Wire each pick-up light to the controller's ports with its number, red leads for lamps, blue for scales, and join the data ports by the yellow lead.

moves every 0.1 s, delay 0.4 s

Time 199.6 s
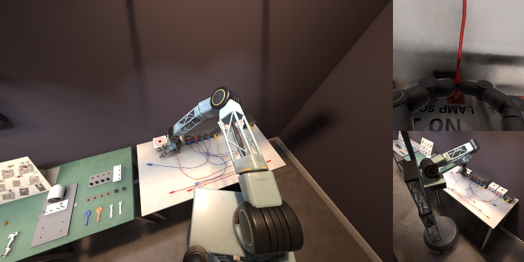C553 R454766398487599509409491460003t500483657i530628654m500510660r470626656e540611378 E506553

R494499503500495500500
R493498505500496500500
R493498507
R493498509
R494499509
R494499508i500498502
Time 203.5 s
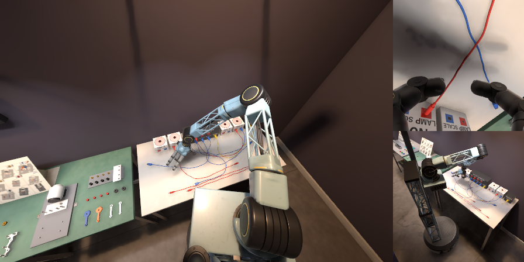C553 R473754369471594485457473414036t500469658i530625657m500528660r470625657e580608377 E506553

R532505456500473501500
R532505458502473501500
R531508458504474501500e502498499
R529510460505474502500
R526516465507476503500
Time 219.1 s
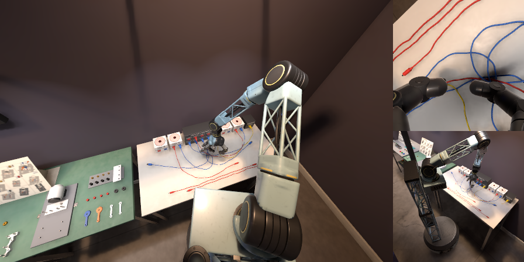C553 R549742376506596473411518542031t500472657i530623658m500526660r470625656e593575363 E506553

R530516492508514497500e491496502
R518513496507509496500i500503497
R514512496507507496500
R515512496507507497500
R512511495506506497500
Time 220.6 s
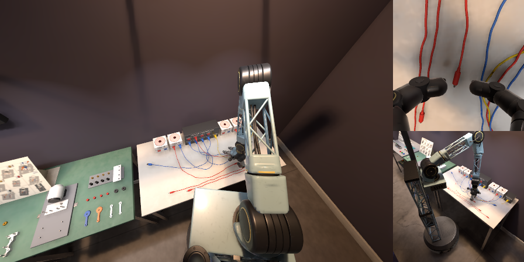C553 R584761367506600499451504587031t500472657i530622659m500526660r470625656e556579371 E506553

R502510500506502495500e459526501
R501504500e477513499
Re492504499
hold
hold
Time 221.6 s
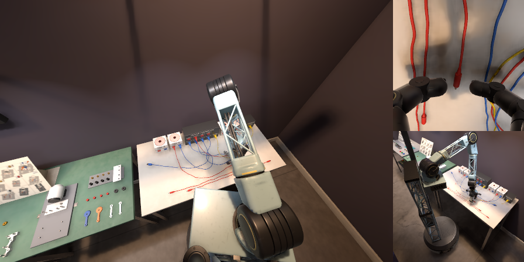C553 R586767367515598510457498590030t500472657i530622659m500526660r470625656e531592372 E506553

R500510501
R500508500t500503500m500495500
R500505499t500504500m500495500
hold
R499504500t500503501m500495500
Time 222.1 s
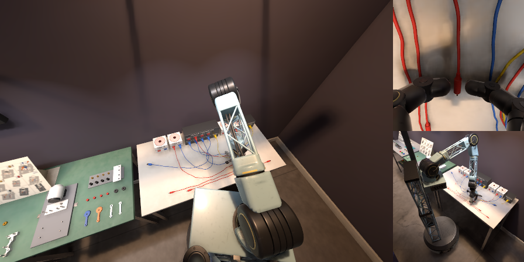C553 R587772368516598508465498594018t500477658i530621660m500518660r470625656e534597374 E506553

Rt500503501m500496501
R499505501t500503501m500496501
Rt500502500i500501499m500495498r500499501
Rt500509496i500498501m500484491r500494505
R500505500t500507496i500496503m500486492r500493506
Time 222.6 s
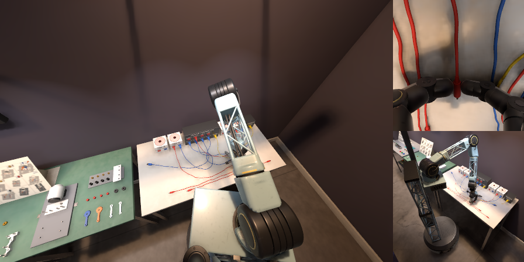C553 R587773368515598509466497594007t500482657i530623659m500512660r470625656e534598375 E506553

Rt500505498i500495504m500491495r500493506
Rt500502500m500495498r500493505
Ri500498502m500496498r500496503
R500505499
Ri500499501r500501499
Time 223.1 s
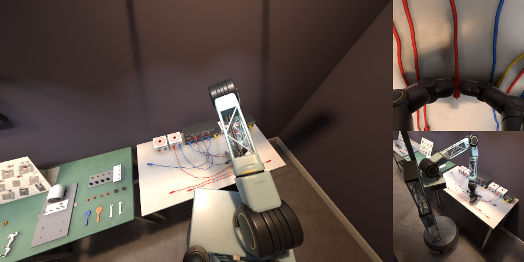C553 R587773368515598510466496594004t500483656i530621660m500510659r470618663e534598375 E506553

hold
R500505500499500499500
Rm500495499r500502499
hold
hold
hold
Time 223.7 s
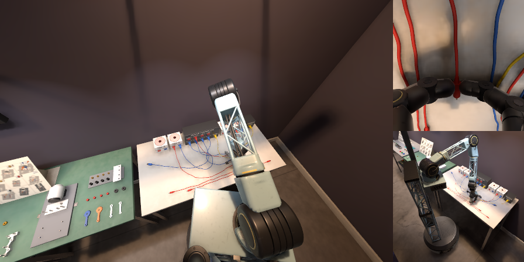C553 R587773368515598509466496594005t500483656i530622659m500511659r470617663e534598375 E506553

R500506500
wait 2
R500503500t500501501i500498501m500496499r500501499
R500501499t500499501m500501500r500504497
R500500499t500498502i500498502m500506501r500506494
Rt500497501i500498502m500507500r500506494
Rt500497501i500499501m500507500r500503497
Rt500497501m500504500r500503497
Ri500500499m500501500r500503497
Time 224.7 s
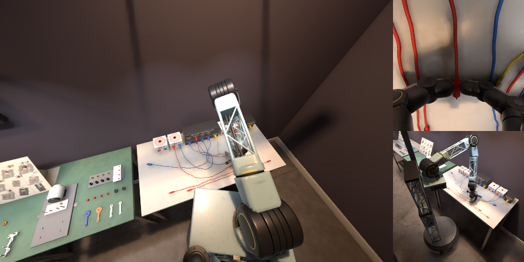C553 R587773368515598510466496594008t500482657i530620661m500513660r470622660e534598374 E506553

Rr500503497
Rt500498502i500501498r500503497
R500502500i500506495r500503497
Ri500507494r500503497
Ri500507494r500503497
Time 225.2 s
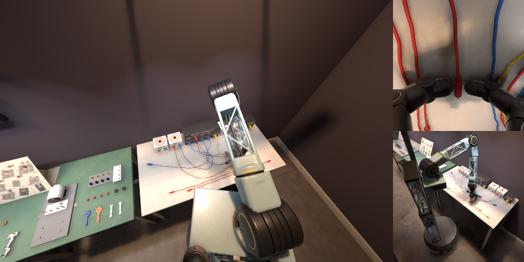C553 R587773368515598510466496594016t500479657i530620661m500519660r470618662e533598374 E506553

Rt500498502r500504496
Ri500499500
Rr500506495
R500502500t500502501m500497500r500509492
R501504500t500504501i500502498m500496501r500509492
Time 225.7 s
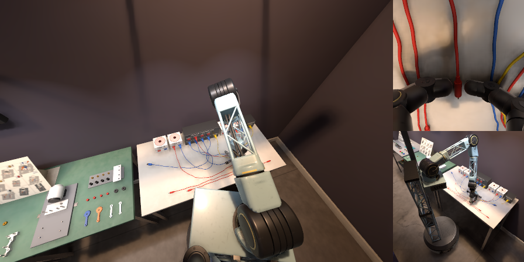C553 R587773368516598509466497594016t500480657i530626656m500518660r470615665e534597374 E506553

R501506500m500496501
Rt500503501m500495501
R500506500t500502501
Rt500501500m500496498r500504496
R500507500t500508496i500499501m500485492r500501499
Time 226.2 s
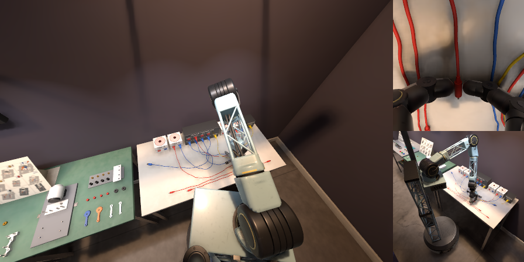C553 R587773368516598509466497594008t500483657i530623659m500515659r470620661e534598375 E506553

Rt500514492i500495504m500476484r500498502
Rt500515492i500491508m500474483r500495504
Rt500515492i500489509r500493505
Ri500489509m500474483r500493505
Rt500516492i500504496r500508493
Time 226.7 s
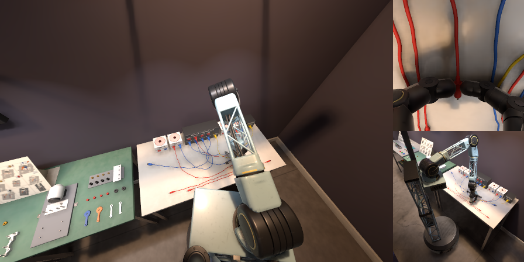C553 R587773368515598509466497594004t500484655i530623659m500512658r470618663e534598375 E506553

Ri500507493r500512491
Ri500510491r500512490
Rt500515492i500511489r500508493
Ri500507493
Ri500498502
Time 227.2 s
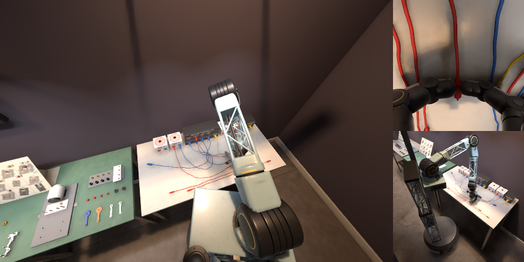C553 R587773368515598509466496594003t500485655i530623658m500512658r470621660e534598375 E506553

Ri500494506
hold
hold
hold
R498494501500498500500
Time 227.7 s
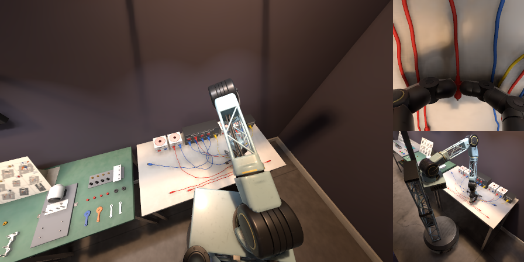C553 R587773368516598509466497594003t500485655i530628653m500512658r470626655e534598375 E506553

R493483502500494500500
R480471506500487500500
R464466509500481500500
R450469513500477500500
R443475516500475500500
R439480517500474501500
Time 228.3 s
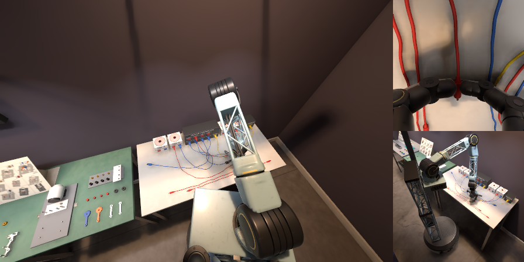C553 R585769368515598509461497592003t500485656i530626656m500511659r470626655e530592372 E506553

R438482517501474501500e461479475
R437485517500474501500e466481476
R436486518500474501500e473482478
R437487519500474502500e483482482
R438488519500474502500
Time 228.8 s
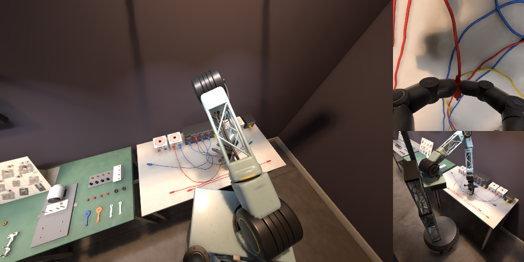C553 R556755376508598516424496565003t500485656i530626656m500511659r470626655e510578360 E506553

R438490519500474501500
R439491520500475501500
R446494518499478502500
R455496517499481502500
R462498516499483501500
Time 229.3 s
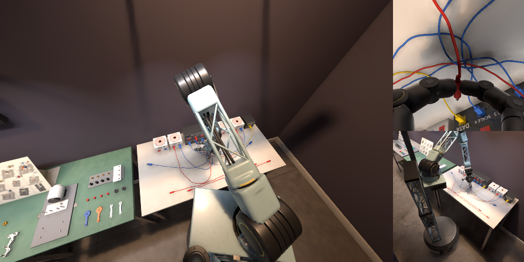C553 R527749384500599517404495529003t500485656i530626656m500511659r470626655e501569351 E506553

R468501515500485501500
R474504515500488501500
R479507513500490502500
R481507514499490502500e544517522
R482509514499491502500e537522520
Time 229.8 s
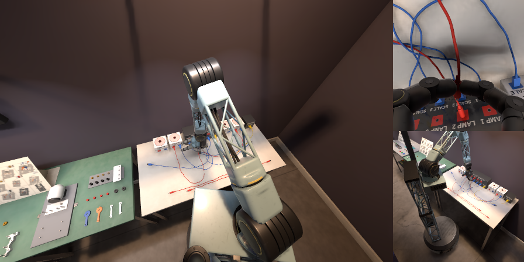C553 R502747393493599515400494493003t500485656i530626656m500511659r470626655e516566357 E506553

R485515515499492501500e530526519
R491515513500494501500e519523514
R496509507e509513507
Re502503502
hold
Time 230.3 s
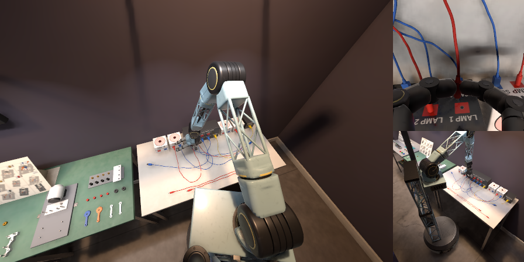C553 R491750400489599512403493475003t500485656i530626656m500511659r470626655e535576367 E506553

hold
hold
hold
R500498503499499500500
R500497507498499500500
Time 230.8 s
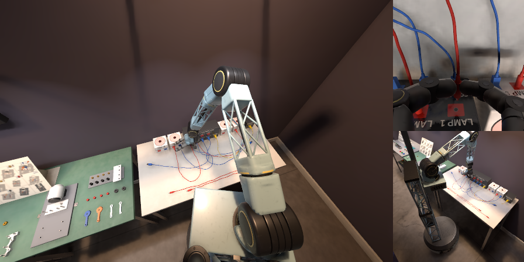C553 R489754403488599512404492472003t500485656i530626656m500511659r470626655e538579369 E506553

R501497510497499500500
R500497509
R498498507499499500500
R497499506
R498501506
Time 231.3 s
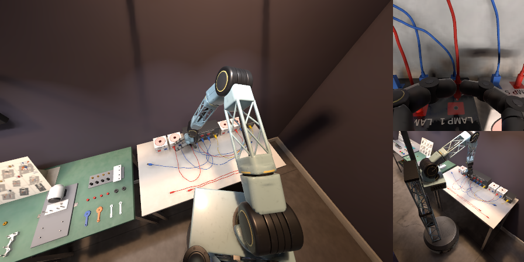C553 R489753404488599510405492471003t500485656i530626656m500511659r470626655e545582371 E506553

R498500506
R498500504
R498499504
hold
hold
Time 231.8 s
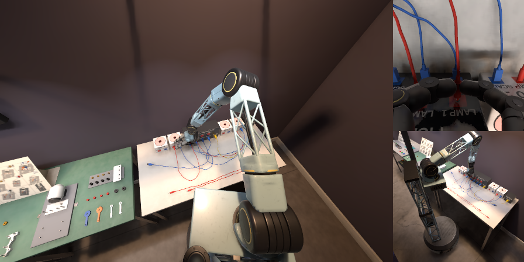C553 R489753408488599508405491470003t500485656i530626656m500511659r470626655e549585373 E506553

hold
R499499503
R499499505
R498499507
R498499509
R497498510
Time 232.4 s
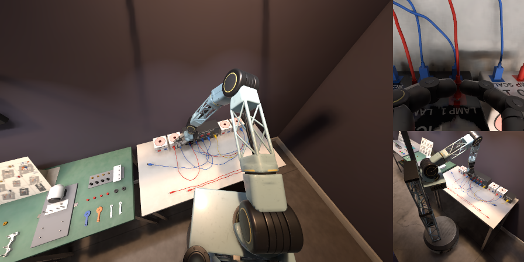C553 R488753409488599508405491470003t500485656i530626656m500511659r470626655e550585373 E506553

R497498510
R498499509
R498499509
hold
hold
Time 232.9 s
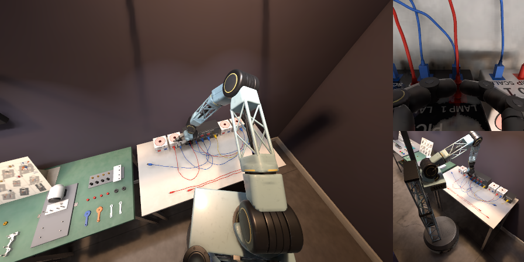C553 R487753410488599508405491470003t500485656i530626656m500511660r470626655e551587374 E506553

R499499506
R500499503
R500499501
R501499499
hold
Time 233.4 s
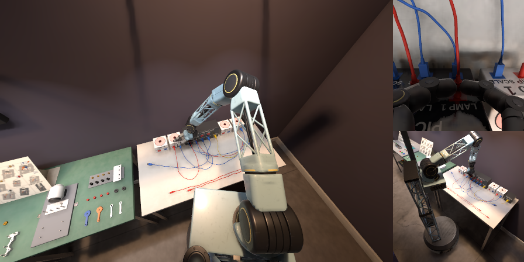C553 R487753411488599508405491470003t500485656i530626656m500512660r470626655e550587374 E506553

hold
Rt500511494i500498502m500480487
Rt500504498i500499501m500492496
R501500500501500500500t500499500i500500499m500499500
Ri500501499m500501500
R500500500501500500500t500499500
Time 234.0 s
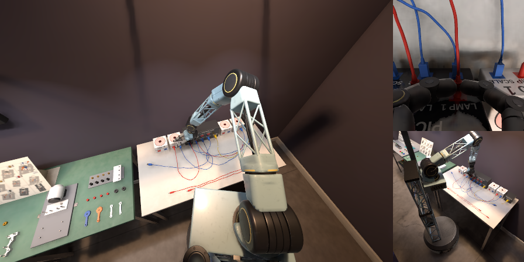C553 R488752410488599509405491470003t500485657i530625657m500512660r470626655e550586373 E506553

Rt500498500m500501500
R500499500501500501500t500496500m500502500
R501498499502500501500t500492500m500508499r500499500
R501491495505499501500t500490501i500499501m500512499r500499501e480480490
R502484489507497502500t500490502m500511500r500499501e463466481
R500484487507496502500t500494501e457466479
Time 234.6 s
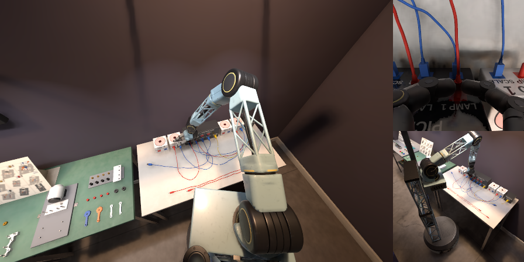C553 R488752410488599510405491470008t500483657i530626656m500514660r470626655e548585372 E506553

R499490487505496502500m500502500e461477482
R499497487502495501500e482490491
R500499486501495500500e510498501
R500497488502496500500e531503508
R499497490503496501500e532504508
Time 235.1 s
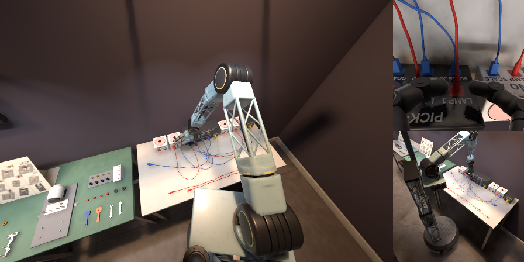C553 R488747407484597518407492466030t500472658i530625656m500526660r470625656e533572366 E506553

R498497491503496501500e528504506
R497497489503495501500e525504505
R498497489503495501500
R496498479503491502500
R490500460504484502500
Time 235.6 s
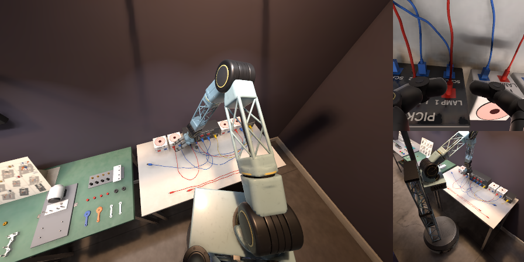C553 R487746401482596520410492458031t500472658i530625656m500526660r470625656e542573367 E506553

R484501443505477503500
R480503435504473502500
R479506434502472502500e502516506
R478509434501472501500e489515506
R479511435501472500500e492522508
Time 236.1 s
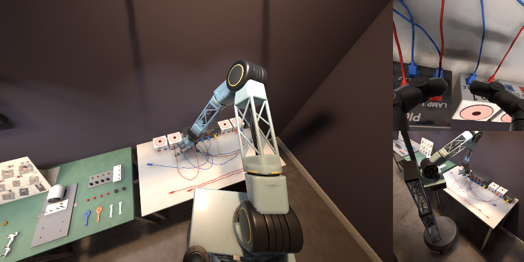C553 R484745388476595522419493442031t500471658i530625656m500526660r470625656e557578370 E506553

R480511436501472500500e491526509
R480512436500473500500e489530509
R479513436500473499500e480527508
R479515437500473498500e468526505
R479516439500473496500e461527503
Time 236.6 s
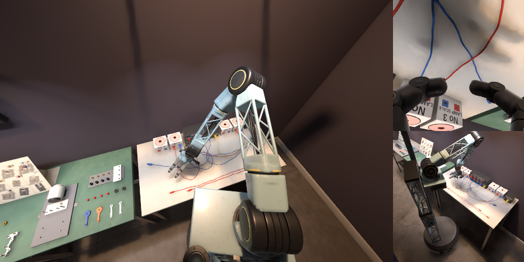C553 R474748355466593512456495410031t500471658i530625656m500526660r470625656e555588374 E506553

R481519443500474494500e458530501
R483523450501476491500e452530498
R487525462502480490500e447524493
R492525477502487489500e446515488
R497521490502493491500e456505488
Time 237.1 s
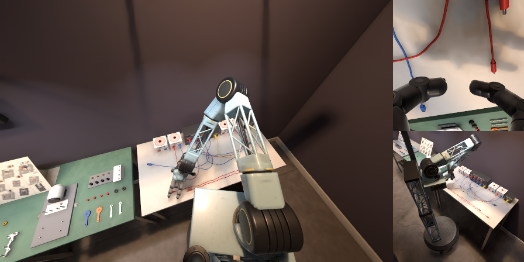C553 R463757321469595495506497400031t500471658i530625656m500526660r470625656e539602376 E506553

Re475499492
hold
hold
hold
R499504499t500503500m500499500
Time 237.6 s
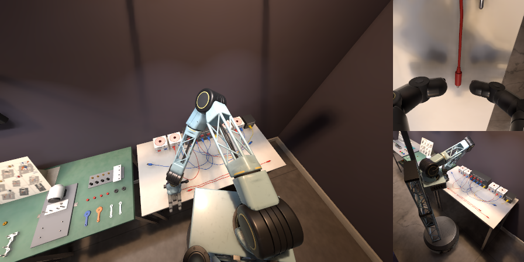C553 R460767310484598493527498404031t500472658i530625656m500526660r470625656e518609372 E506553

R498508499t500507500m500495500
R498510499t500506500
R498510499m500495500
R499510499t500502500m500495500
R500510499t500502500m500495500
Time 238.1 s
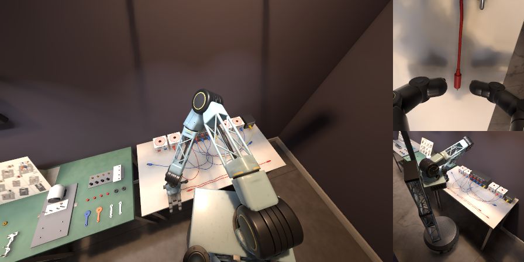C553 R459768309484598493527498404030t500473658i530625656m500526660r470625656e517610372 E506553

R501507500t500503500m500495500
R501505500m500496501
R501506500t500502501m500496501
Rt500502501m500496501
R501506500t500502502
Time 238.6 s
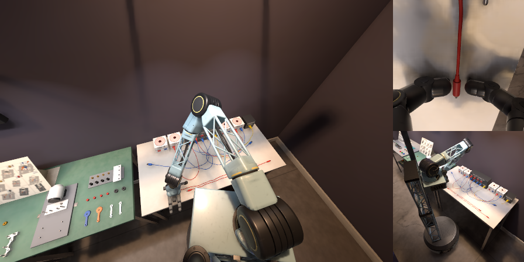C553 R459773309484598493527498404016t500479657i530625656m500517659r470625656e516615372 E506553

R501506500499501500500t500503502m500502502
Rt500503499i500496503m500492497r500497503
Rt500509495i500493506m500482490r500493506
Rt500514492i500493506m500474483r500493506
Ri500492506m500477485r500492506
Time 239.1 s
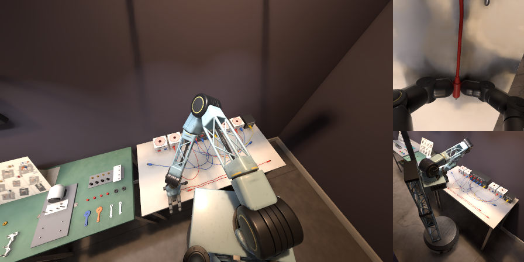C553 R459773309484599494527498404008t500481656i530625656m500512658r470625656e515615372 E506553

Rt500515493i500492506m500476485r500492506
Ri500509492r500508493
hold
Ri500511491
hold
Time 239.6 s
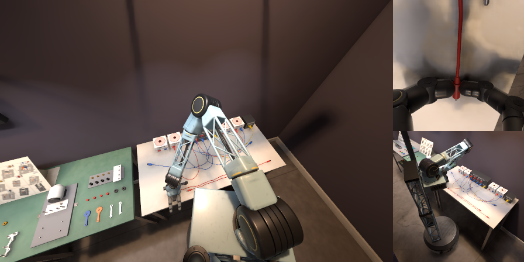C553 R459773309484598493526498403004t500483655i530616664m500510657r470617664e516615372 E506553

hold
hold
hold
hold
hold
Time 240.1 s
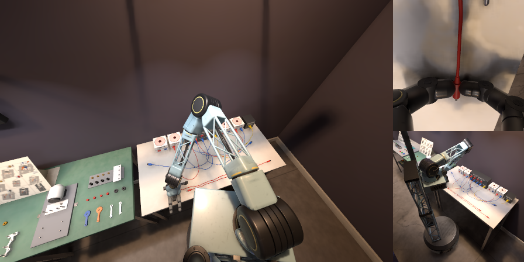C553 R459773309484598493526497403004t500483655i530627655m500510657r470626656e516615372 E506553

hold
R500495501500502500500
R499484504499505500500
R493475512499512500500
R489471522499519500500
R484476533499523500500
R480482540499525500500e515487502
R478487544499526499500e512492502
R477490545499526499500
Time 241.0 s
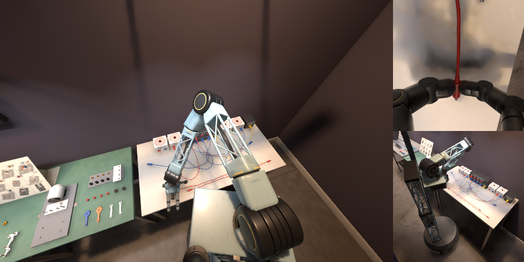C553 R456765314484598495511497401003t500484656i530627655m500510658r470626656e519608373 E506553

R477493546499526500500
R477495545500526501500
R478496546500526501500
R478497545499525500500e502508502
R478499546499525500500e500511502
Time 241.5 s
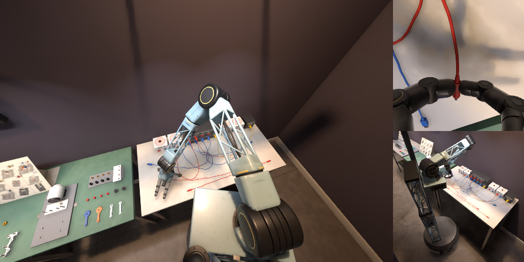C553 R445758335484599500467494406003t500484656i530627655m500510658r470626656e525604374 E506553

R478501546499526501500e499514502
R478503546500526501500e496515501
R479507545500526501500e492517500
R481512542500524501500e491522500
R484517537500522501500
